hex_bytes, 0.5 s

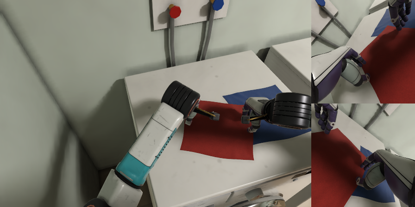R 268 573 399, 0 100 0, 3 0 100, 31, tips 15 25 122, 21 71 123, 4 71 123, -12 71 120, -28 73 107. L 89 573 432, 0 100 0, -32 0 -95, 32, tips 15 -24 122, 21 -71 123, 4 -71 123, -12 -71 120, -27 -72 107. Camera 608, -4 76 65, 100 5 0

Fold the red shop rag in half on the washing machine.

80A7FE8008008007FBA918008008008008008008008008008008008008008008007F480E92A8008007FBA8E800800800800800800800800800800800800800800800
